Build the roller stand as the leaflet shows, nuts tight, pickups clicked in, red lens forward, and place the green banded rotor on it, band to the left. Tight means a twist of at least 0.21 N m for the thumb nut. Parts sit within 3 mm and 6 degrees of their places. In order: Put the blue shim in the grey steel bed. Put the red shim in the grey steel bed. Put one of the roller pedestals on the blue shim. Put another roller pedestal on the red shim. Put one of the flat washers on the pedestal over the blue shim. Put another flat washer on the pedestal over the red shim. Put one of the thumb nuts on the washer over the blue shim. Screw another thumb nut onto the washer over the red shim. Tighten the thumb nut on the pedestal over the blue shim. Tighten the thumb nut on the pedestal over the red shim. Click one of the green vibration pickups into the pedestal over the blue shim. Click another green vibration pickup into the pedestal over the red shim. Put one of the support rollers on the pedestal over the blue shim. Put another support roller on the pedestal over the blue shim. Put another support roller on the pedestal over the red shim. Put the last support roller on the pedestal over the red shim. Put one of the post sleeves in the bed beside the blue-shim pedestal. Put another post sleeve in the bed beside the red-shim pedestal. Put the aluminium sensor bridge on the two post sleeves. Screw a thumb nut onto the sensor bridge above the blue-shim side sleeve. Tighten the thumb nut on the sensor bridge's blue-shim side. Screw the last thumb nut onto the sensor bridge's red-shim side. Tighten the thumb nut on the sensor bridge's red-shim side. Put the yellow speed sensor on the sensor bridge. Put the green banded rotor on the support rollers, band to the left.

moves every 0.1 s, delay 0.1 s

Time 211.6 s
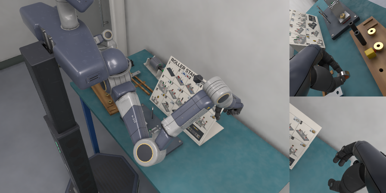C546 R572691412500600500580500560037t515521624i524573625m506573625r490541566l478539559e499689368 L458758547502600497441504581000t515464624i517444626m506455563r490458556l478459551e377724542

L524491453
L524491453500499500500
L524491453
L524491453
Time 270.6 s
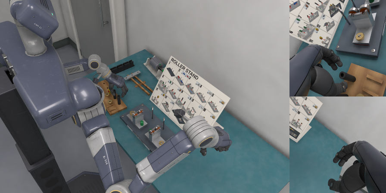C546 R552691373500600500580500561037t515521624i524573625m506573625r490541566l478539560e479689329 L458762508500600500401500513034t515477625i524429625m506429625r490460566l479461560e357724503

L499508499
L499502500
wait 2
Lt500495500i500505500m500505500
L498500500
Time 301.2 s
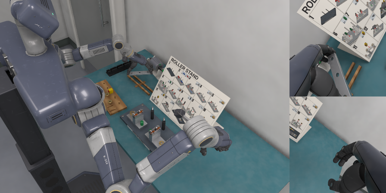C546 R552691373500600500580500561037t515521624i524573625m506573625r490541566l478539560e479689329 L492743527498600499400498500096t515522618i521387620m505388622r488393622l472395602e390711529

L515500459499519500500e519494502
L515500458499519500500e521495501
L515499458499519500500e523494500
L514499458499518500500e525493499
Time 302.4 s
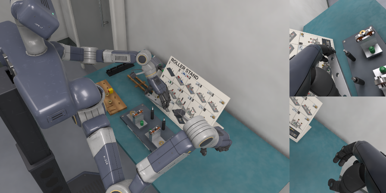C546 R552691373500600500580500561037t515521624i524573625m506573625r490541566l478539560e479689329 L512743473494600498435497576096t515522618i521387620m505388622r488393622l472395602e426701521

L507512477500510500500
L501516492500504500500
L498512500
hold
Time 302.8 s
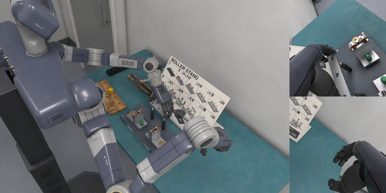C546 R552691373500600500580500561037t515521624i524573625m506573625r490541566l478539560e479689329 L513749469494600499440497580096t515522618i521387620m505388622r488393622l472395602e430701516

hold
hold
L498504499500499499500
L497509499500499498500
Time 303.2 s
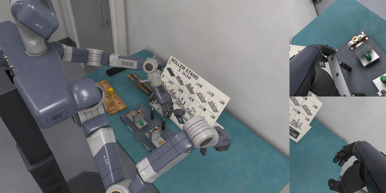C546 R552691373500600500580500561037t515521624i524573625m506573625r490541566l478539560e479689329 L513750469494600499440498580096t515522618i521387620m505388622r488393622l472395602e430701516

L497511500t500492502i499515505m499509502
L498511501
L498507500
L498502500
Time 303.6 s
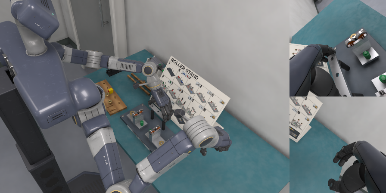C546 R552691373500600500580500561037t515521624i524573625m506573625r490541566l478539560e479689329 L513754469495600499440498580096t516522617i520387620m504388622r488393622l472395602e428704515

hold
hold
L498504500
L498509500t498492503i500515505m501509502
L498511500
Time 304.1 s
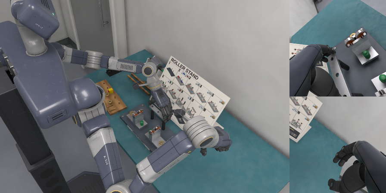C546 R552691373500600500580500561037t515521624i524573625m506573625r490541566l478539560e479689329 L513757469495600499440498580096t516522617i520387620m504388622r488393622l472395602e428705515

L498510500
L498507500
hold
hold
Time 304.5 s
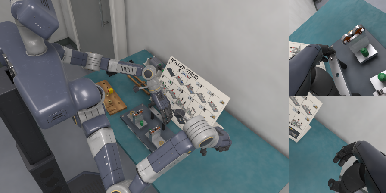C546 R552691373500600500580500561037t515521624i524573625m506573625r490541566l478539560e479689329 L513760468495600498440498580096t515523618i521387620m504388622r488393622l472395602e428706514

hold
Lt502494502i499511503m500507501
Lt500498501i500504502m500502501
Lt500501500i500499500m500499500r500499500l500499499
Lt498502499i500498499m500498499r500497499l500498498
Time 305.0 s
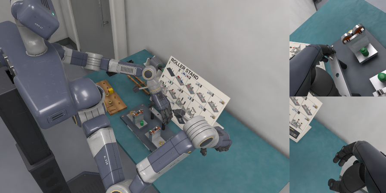C546 R552691373500600500580500561037t515521624i524573625m506573625r490541566l478539560e479689329 L513760468495600499440498580096t515523617i521386620m504387623r488393622l472395602e428706514

Lt501503498i500498498m500497498r500496498l500496497
Lt501504497i500496497m500496497r500495497l499493495
Lt498505496i500493494m500492493r500487491l500488491
Lt498503497
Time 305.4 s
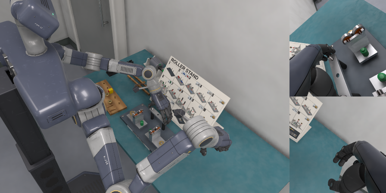C546 R552691373500600500580500561037t515521624i524573625m506573625r490541566l478539560e479689329 L513760468495600499439498580096t515528615i521382617m504383620r488387619l472393600e428706514

Lt500501499i500497497l500493494
Lt502499500l499495495
Lr500499499
L498494500r500500499
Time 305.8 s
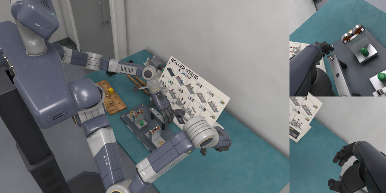C546 R552691373500600500580500561037t515521624i524573625m506573625r490541566l478539560e479689329 L513760468495600499439498580096t515529613i521378613m504377615r488377612l472384593e428706514

L498487500
L499480501
L499478501
L499480500
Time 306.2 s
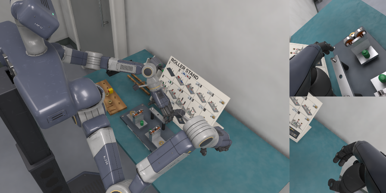C546 R552691373500600500580500561037t515521624i524573625m506573625r490541566l478539560e479689329 L513753468495600499439498580096t514528613i521378613m504377615r487377611l472383593e428704515

L498485500e503492505
L498491500
hold
hold
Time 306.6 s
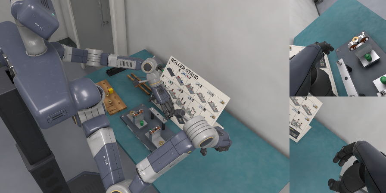C546 R552691373500600500580500561037t515521624i524573625m506573625r490541566l478539560e479689329 L513748468495600499439498580096t514528613i521378613m504377615r487377611l472383593e429702517

hold
Lt501500500i500501501
Lt501497503i501504504m500503502r500509504l499499499
Lt503492506i502510508m501508506r500544505l501520511
Lt501487508i502515509m502512509r501574481l504557509
Lt502488507i502512507m502513508r502566455l507573481
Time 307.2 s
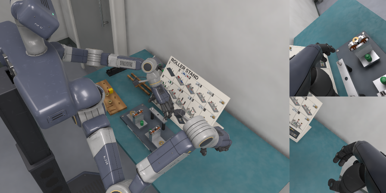C546 R552691373500600500580500561037t515521624i524573625m506573625r490541566l478539560e479689329 L513748468495600499439498580096t516518620i523391622m506387622r489442604l474426605e429702517

Lr500534457l505551457
Lt499496502r501508474l503519464
Lr501501494l500501483
Lt498499500r501500498l501500494
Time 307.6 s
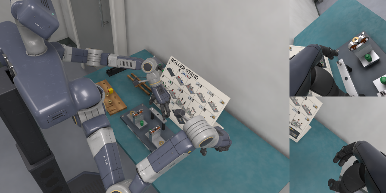C546 R552691373500600500580500561037t515521624i524573625m506573625r490541566l478539560e479689329 L513748468495600499439498580096t516513623i524394624m506394625r490460569l478461563e429702517

L495498503500499500500t499491501i500511501m500509500r500500497l501500496
L488497508500497500500t499485501i500515501m500513500r500500497
L478496516500496500500t500486501i500513500m500512500l500500499
L467494524500494499500t500491501i500511500m500512500
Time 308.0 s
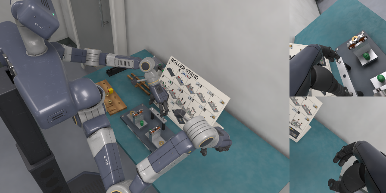C546 R552691373500600500580500561037t515521624i524573625m506573625r490541566l478539560e479689329 L508747472495600499437498577077t515500626i524409625m506406625r490460566l479461560e424704520

L460493529500492499500i500512500m500512500
L457493531500492499500t500497498i500512500m500512500e453513515
L456495532500492500500t500491499i500506500m500512500e451511511
L455497532501492500500t500489500i500505500m500505500e450513505
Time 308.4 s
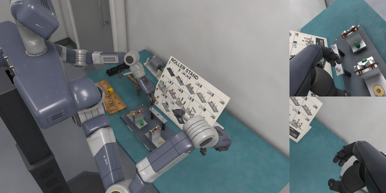C546 R552691373500600500580500561037t515521624i524573625m506573625r490541566l478539560e479689329 L489745487498600498426500568053t515490624i524422625m506423625r490460566l479461560e403710526

L455499532501492500500t500488500i500504500m500505500e450514499
L455500532500491500500t500497500m500502500r500500499e450513493
L455500533500491500500t500499500i500501500m500502500e451511488
L455501533501492500500t500498500i500502500m500501500e454509485
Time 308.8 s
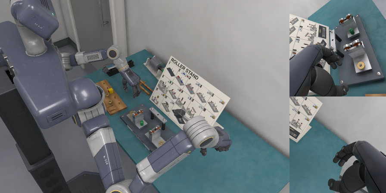C546 R552691373500600500580500561037t515521624i524573625m506573625r490541566l478539560e479689329 L472744499499600498419501559044t515484624i524426625m506425625r490460566l479461560e380716523

L455505533501492501500t500490499i499505499m500504499r500500498l500500498e456508480
L456510532500492501500t500498500i500501500m500501500r500500501l501500500e459508476
L457516531500492500500t499500500i500498500m500499500r500500501e462508472
L459522530501492500500t500503501l500500501e467507469
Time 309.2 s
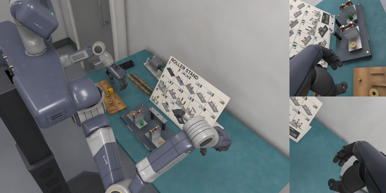C546 R552691373500600500580500561037t515521624i524573625m506573625r490541566l478539560e479689329 L454748513500600499412501548038t515480624i524428625m506427625r490460566l479461559e361720512

L462526528501493500500t500501500e473504470
L465528525501494500500
L473526519500495500500
L484523511500497501500
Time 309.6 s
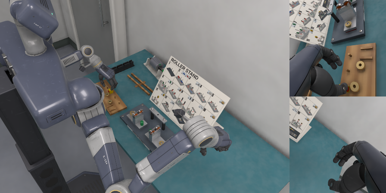C546 R552691373500600500580500561037t515521624i524573625m506573625r490541566l478539560e479689329 L440760524501600500408501539040t515481624i524426625m506426625r490460566l478461560e351722500

L493516504
L498507501
hold
hold
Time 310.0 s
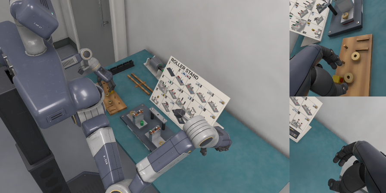C546 R552691373500600500580500561037t515521624i524573625m506573625r490541566l478539560e479689329 L438764525500600500408500538040t515481624i524426625m506426625r490460566l478461560e351723498

hold
L499505500
L499512500
L499518500
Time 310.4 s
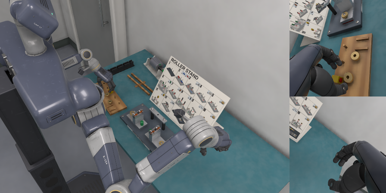C546 R552691373500600500580500561037t515521624i524573625m506573625r490541566l478539560e479689329 L438768525500600500408500539040t515481624i524426625m506426625r490460566l478461560e351723498

L499520500
L499518500
L499514500
L498508500
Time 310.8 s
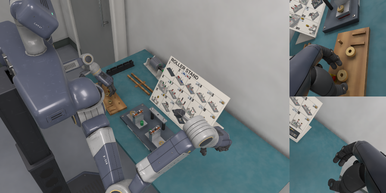C546 R552691373500600500580500561037t515521624i524573625m506573625r490541566l478539560e479689329 L438775525500600500408500539040t515481624i524426625m506426625r490460566l478461560e352724496

hold
L499500500
hold
Lt500496500i500504500m500503500
Lt500495500m500504500
Lt500495500i500504500m500504500
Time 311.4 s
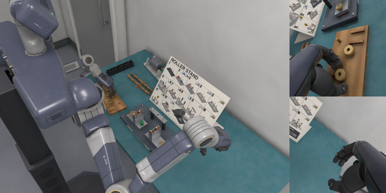C546 R552691373500600500580500561037t515521624i524573625m506573625r490541566l478539560e479689329 L438775525500600500408500538036t515479624i524428625m506427625r490460566l478461560e352724495

Lt500496500i500504500m500504500
Lt500496500i500504500m500504500
Lt500496500i500504500m500504500
Lt500496500i500504500m500504500
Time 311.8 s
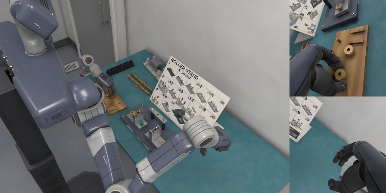C546 R552691373500600500580500561037t515521624i524573625m506573625r490541566l478539560e479689329 L438775525500600500408500538026t515474624i524433625m506432625r490460566l478461560e352724495

Lt500501500i500504500m500504500
Li500499500m500504500
Lt500495499i500502500m500501500
Lt501486497i499505499m500502499r500500498l501500498
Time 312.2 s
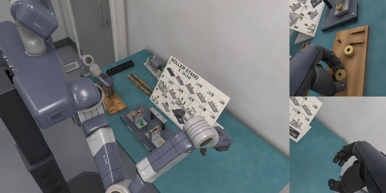C546 R552691373500600500580500561037t515521624i524573625m506573625r490541566l478539560e479689329 L438775525500600500408500538024t515474624i524435626m506436625r490460566l478461560e352724495

Lt501485496i499506498m500503498r500500497
L499499500t501490497i499505498r500500497l501500497
L499493500t501489497i499506498m500505498r500500497
L499485500i499507498r500500497l501500497
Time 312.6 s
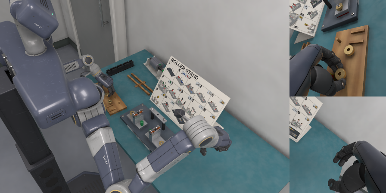C546 R552691373500600500580500561037t515521624i524573625m506573625r490541566l478539560e479689329 L438774525500600500408500538021t515471624i524435625m506435625r490460563l479461557e352724496

L499482499r500500497
L499483499r500500497l500500498
L499490500r500499497l500500498
hold
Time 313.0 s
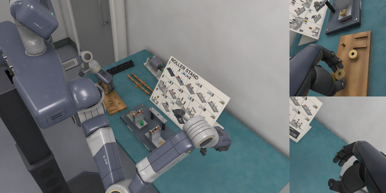C546 R552691373500600500580500561037t515521624i524573625m506573625r490541566l478539560e479689329 L438768525500600500408500538021t515471624i524435625m506435625r490460559l479461554e351723497

L499499500r500499498l500499498
hold
L500499499
L506497495500499500500r500499499l500499499
L513495488500498500500
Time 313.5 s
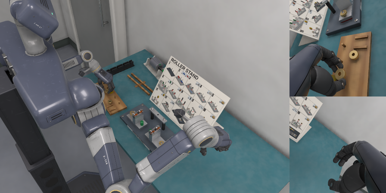C546 R552691373500600500580500561037t515521624i524573625m506573625r490541566l478539560e479689329 L440767523500600500407500537021t515471624i524435625m506435625r490459557l478459551e352723497

L524492480500496500500
L532489474500494500500r499498499l500499500
L537487470501493500500
L539486468501492499500
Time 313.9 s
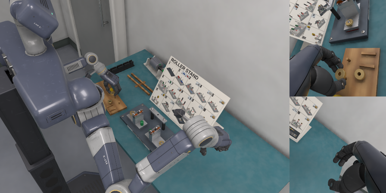C546 R552691373500600500580500561037t515521624i524573625m506573625r490541566l478539560e479689329 L453763514500600500405499530021t515471624i524435625m506435625r490457556l478458551e359727496

L540485467500492499500
L540485468500493500500
L538487469500493500500t501488497i499507498e531503511
L538487470500493499500t501485496i499508498m500507497e530498521
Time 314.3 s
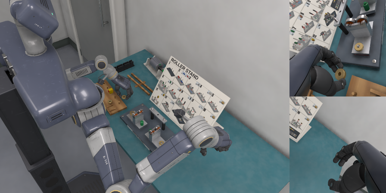C546 R552691373500600500580500561037t515521624i524573625m506573625r490541566l478539560e479689329 L472757498499600500402499518021t515471624i524435625m506435625r490457556l478458551e373730497

L538487470500492499500i499509498e535494525
L539486469500492499500e542491525
L540486468500493499500e548488522
L540486468500493499500e552485517
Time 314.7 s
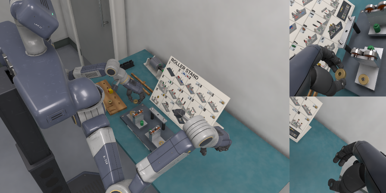C546 R552691373500600500580500561037t515521624i524573625m506573625r490541566l478539560e479689329 L490751484499600500400499507020t515471624i524435625m506436624r490457556l478458551e391726508

L540485469500492499500
L540485469500492499500
L540485469500492499500
L540486469500493499500
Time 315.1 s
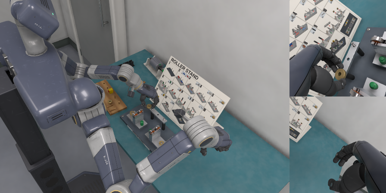C546 R552691373500600500580500561037t515521624i524573625m506573625r490541566l478539560e479689329 L508745470499600500400499496020t515471624i524435625m506436624r490457556l478458551e415719509

L538488470500493499500
L535492473500493499500e541478484
L522503483
L508513495500498499500
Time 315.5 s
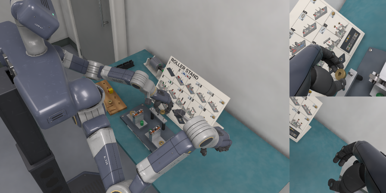C546 R552691372500600500580500561037t515521624i524573625m506573625r490541566l478539560e479689329 L520745459500600500401500488020t515471624i524435625m506436624r490457556l478458551e431711502

L500512502
L498504502
hold
Lt502485496
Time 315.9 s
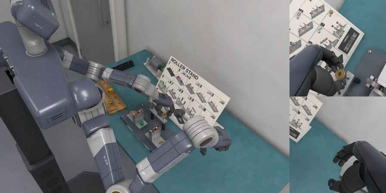C546 R552691373500600500580500561037t515521624i524573625m506573625r490541566l478539560e479689329 L520747460500600500401500487020t515471624i524435625m506436624r490457556l478458551e431712502

hold
L499502501
L499506502501500500500
L498510501
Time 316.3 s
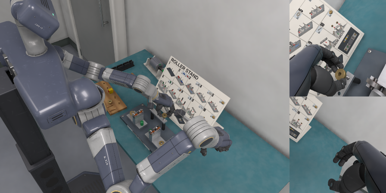C546 R552691373500600500580500561037t515521624i524573625m506573625r490541566l478539560e479689329 L521749460500600501401500487020t516471624i524435625m506436624r490457556l478458551e430712501

L498511500
L498511500
L499511500
L499507500
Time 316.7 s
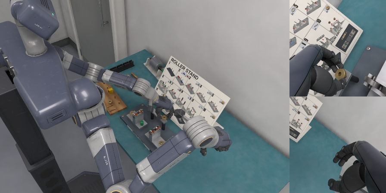C546 R552691373500600500580500561037t515521624i524573625m506573625r490541566l478539560e479689329 L520754460500600501401500487020t516471624i524436625m506436624r490457556l478458551e429713500

hold
hold
L506501502t501487496i499506498m500504499
L513501503499500500500t500495499i499502500m500502500
